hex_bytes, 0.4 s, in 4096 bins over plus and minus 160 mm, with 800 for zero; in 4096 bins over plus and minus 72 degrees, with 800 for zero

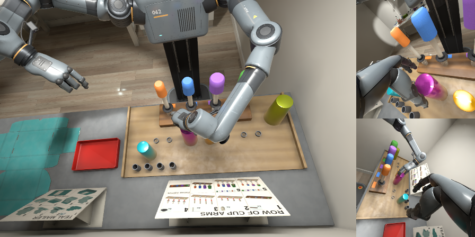R -413 475 376, 1 100 0, 91 -1 -42, 31, tips 17 14 124, 26 79 125, 6 44 75, -13 41 66. L -66 730 320, -1 100 -2, 71 0 -71, 89, tips 17 6 124, 28 -99 125, 6 -99 125, -13 -40 66. Base. Camera 948, -12 89 43, 99 14 0

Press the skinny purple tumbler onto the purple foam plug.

800800800800800800AD48008008008008008008008008008008008008237CF9DF80480C80113A800800800800800800800800800800800800800800800
